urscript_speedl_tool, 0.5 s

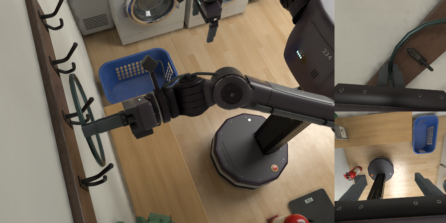R 124 733 642, 0 100 0, -35 0 94, 110. L -142 503 188, -94 0 -35, -20 82 54, 9. Camera 1697, 1 91 41, 100 -1 0

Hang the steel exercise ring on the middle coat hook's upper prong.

speedl(in_tool([0.000, 0.000, 0.000, 0.00, 0.00, 0.00]), a=5) # right
rq_move(0) # right
speedl(in_tool([-0.024, 0.035, 0.035, 0.00, 0.00, 0.00]), a=5) # left
rq_move(255) # left
